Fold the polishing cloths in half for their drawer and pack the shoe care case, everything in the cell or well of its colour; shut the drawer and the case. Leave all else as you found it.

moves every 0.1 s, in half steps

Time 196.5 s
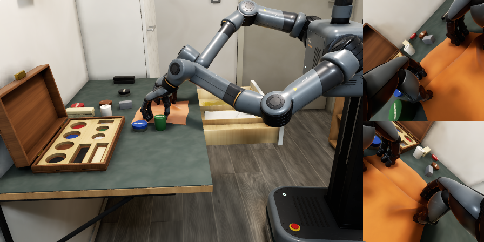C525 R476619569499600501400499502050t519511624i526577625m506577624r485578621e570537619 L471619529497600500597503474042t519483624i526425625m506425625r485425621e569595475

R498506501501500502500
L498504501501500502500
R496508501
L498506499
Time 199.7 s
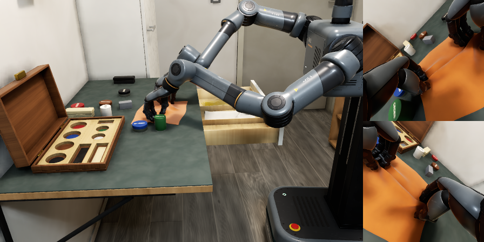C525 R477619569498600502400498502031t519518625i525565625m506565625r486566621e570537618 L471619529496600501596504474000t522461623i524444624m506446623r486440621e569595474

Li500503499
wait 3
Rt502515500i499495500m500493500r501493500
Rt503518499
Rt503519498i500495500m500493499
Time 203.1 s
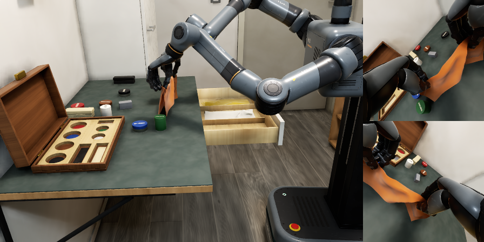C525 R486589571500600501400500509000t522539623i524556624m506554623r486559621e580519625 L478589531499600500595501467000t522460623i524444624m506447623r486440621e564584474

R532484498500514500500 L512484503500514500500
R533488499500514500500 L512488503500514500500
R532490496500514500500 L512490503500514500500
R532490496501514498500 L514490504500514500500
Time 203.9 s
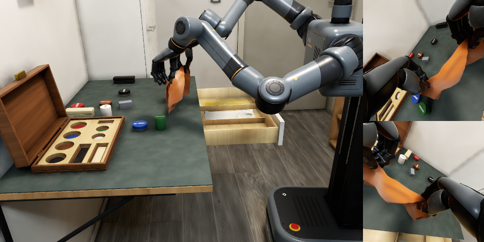C525 R499585570500600501404500528000t522539623i524556624m506554623r486559621e585511626 L483584532499600500586501450000t523460623i524444624m506447623r486440621e564582472

R512494501501506498500 L506496502500504500500
R508496500 L504498501500502500500
R504498499 L502498501500502500500
hold
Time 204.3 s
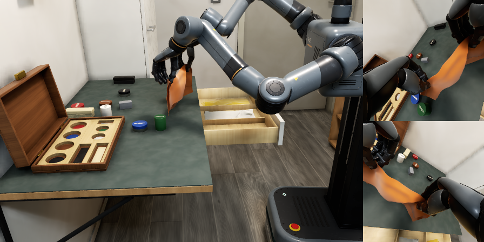C525 R500584570501600501405501530000t522539623i524556624m506554623r486559621e586510626 L483584532499600500585501448000t523460623i524444624m506447623r486440621e564582472

hold
hold
hold
hold
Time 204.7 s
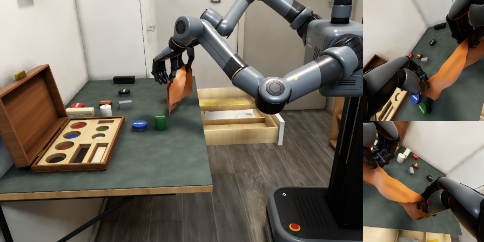C525 R500584570501600501405501530000t522539623i524556624m506554623r486559621e586510626 L483584532499600500585501448000t523460623i524444624m506447623r486440621e564582472

hold
hold
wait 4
B493500497
B480500489
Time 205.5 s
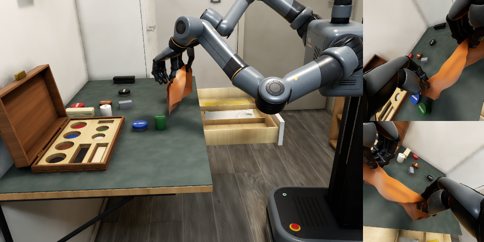C525 R500585571501600501405501530000t522539623i524556624m506554623r486559621e588510626 L483585533500600500585500448000t523460623i524444624m506447623r486440621e565582472

R506496500499502502500 B465501480
R512492501 B454501472
R514492504 L514490504 B447502470
B446502470
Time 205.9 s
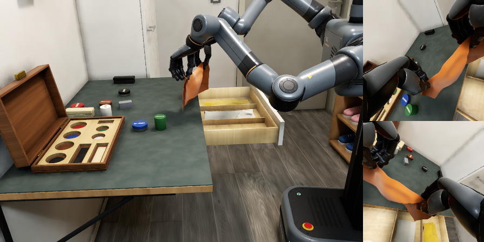C525 R522584580501600501408500538000t522539623i524556624m506554623r486559621e612510629 L502584544499600500581501441000t523460623i524444624m506447623r486440621e578582476

B452501474
B462501481
R493504496 L493506496 B476500488
hold
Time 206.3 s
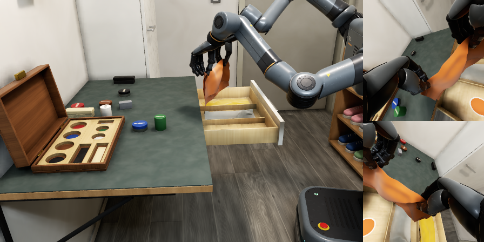C525 R542584587500600501410500544000t522539623i524556624m506554623r486559621e635511629 L520583552499600500577501436000t523460623i524444624m506447623r486440621e590582480

R494504500
hold
hold
hold
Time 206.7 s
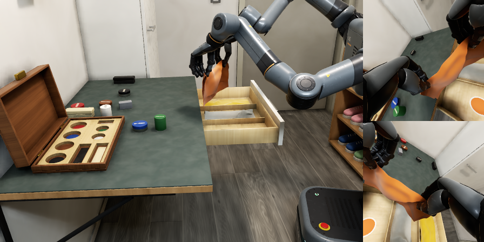C525 R541585586501600501410501544000t522539623i524556624m506554623r486559621e634511629 L519585551500600500577501436000t523460623i524444624m506447623r486440621e591582479

hold
hold
hold
hold
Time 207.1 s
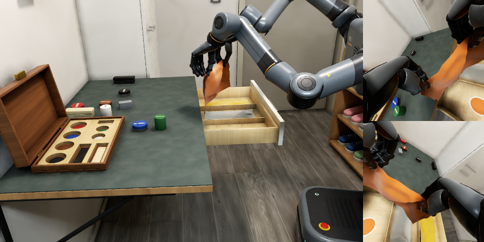C525 R541584586501600501410500544000t522539623i524556624m506554623r486559621e634511629 L519584551499600500577501436000t523460623i524444624m506447623r486440621e590582479

hold
hold
hold
hold
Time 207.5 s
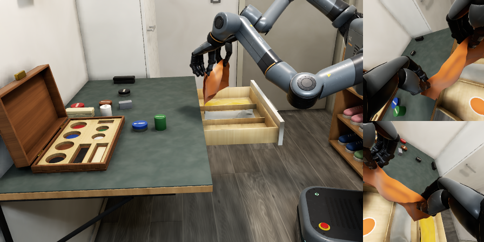C525 R541584586501600501410500544000t522539623i524556624m506554623r486559621e634511629 L519584551499600500577501436000t523460623i524444624m506447623r486440621e590582479

hold
hold
hold
hold
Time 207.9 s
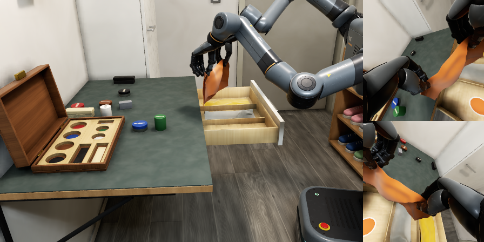C525 R541584586501600501410500544000t522539623i524556624m506554623r486559621e635511629 L519584551499600500577501436000t523460623i524444624m506447623r486440621e590582479

hold
hold
hold
hold
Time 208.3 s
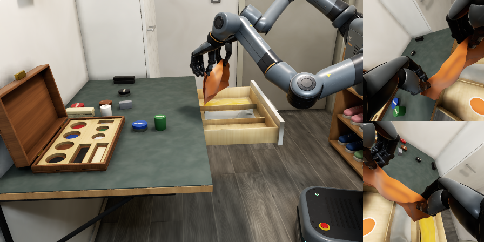C525 R541584586501600501410500544000t522539623i524556624m506554623r486559621e635511629 L519584551499600500577501436000t523460623i524444624m506447623r486440621e590582479

hold
hold
hold
hold
hold
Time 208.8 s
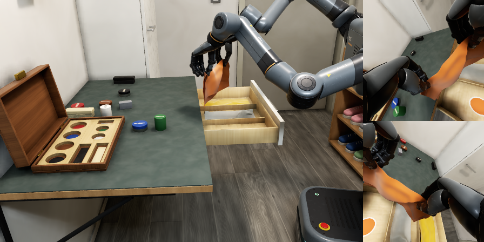C525 R541584586501600501410500544000t522539623i524556624m506554623r486559621e634511629 L519584551499600500577501436000t523460623i524444624m506447623r486440621e590582479

hold
hold
hold
hold
Le499490489
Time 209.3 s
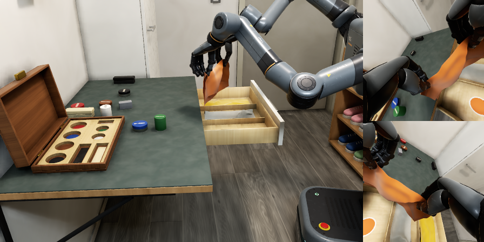C525 R541584586501600501410500544000t522539623i524556624m506554623r486559621e634511629 L519584551499600500577501436000t523460623i524444624m506447623r486440621e590582479

Le497478479
Le498474477
Re496508507
Re493520519
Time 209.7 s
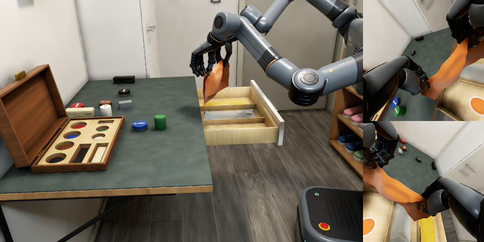C525 R541584586501600501410500544000t522539623i524556624m506554623r486559621e634511629 L519584551499600500577501436000t523460623i524444624m506447623r486440621e590578475

Re492526523
R503502495500502500500e492522514 L501502498500502500500
R508502486500506500500e493514502 L502502492500506500500
R515502473500512500500e490504489 L504502485500512500500
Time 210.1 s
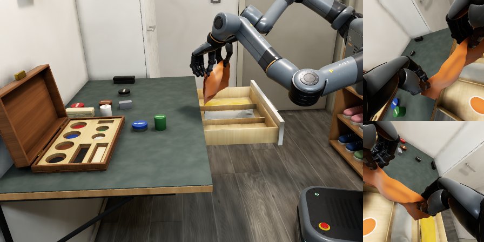C525 R542584585501600501411500546000t522539623i524556624m506554623r486559621e632516632 L519584551499600500576501435000t523460623i524444624m506447623r486440621e590578475

R521504460500516500500 L506504479500516500500
R524506450500520500500 L509506475500520500500
R527508445500522500500 L510506472500522500500
R530506442500524500500 L510508470500522500500
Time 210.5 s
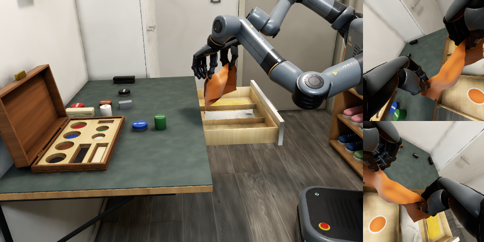C525 R547586575501600500419500559000t522539623i524556624m506554623r486559621e629515626 L521586545499600500565501424000t523460623i524444624m506447623r486440621e592579470

R532506442500524500500 L510508472500524500500
R531506444501524498500e486492444 L510508472501524498500
R530506442501524498500 L508506471501524498500
R530506442500524500500 L510508472500524500500
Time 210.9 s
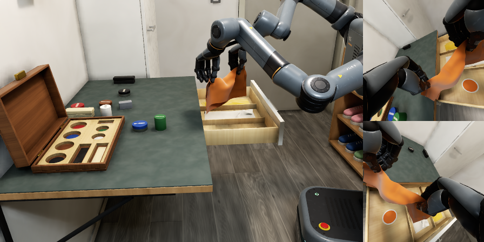C525 R554587562501600500431500573000t522539623i524556624m506554623r486559621e626514614 L523587539500600501550501413000t523460623i524444624m506447623r486440621e594580466

R529508444500524500500 L510508472500524500500
R529508446500522500500 L510506472500522500500
R531510444500522500500 L512508472500522500500
R532510442500524500500 L512508472500524500500
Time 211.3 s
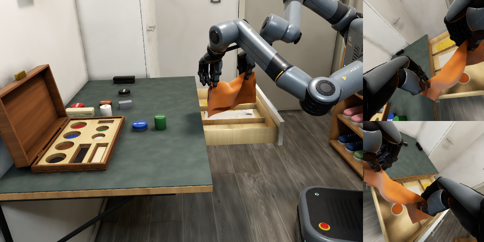C525 R561589550501600500445500584000t522539623i524556624m506554623r486559621e623515602 L526589533499600501534501406000t523460623i524444624m506447623r486440621e596581463

R530510440501524498500 L510510472500524500500
R530518442501524498500e497514435 L510518472499524498500
R528528448500524500500 L511524474499524498500
R523538452500522500500 L510536478500522500500e507504487
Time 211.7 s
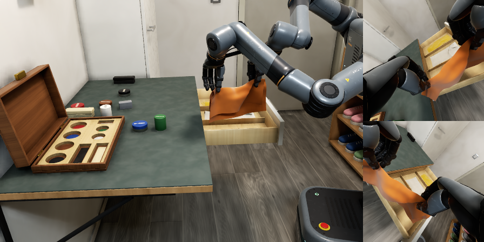C525 R568593537501600500462500593000t522539624i524556624m506554623r486559621e622518588 L528593526500600501516501401000t523460623i524444624m506447623r486440621e597582460

R520548456500520500500e482550458 L508552484500522500500e512506485
R516554465500518500500e474566474 L506562487500520500500e510502484
R509560475500516500500e478566482 L504566493500516500500e508500486
R507562481500514500500e482566483 L503566497500514500500e507504489
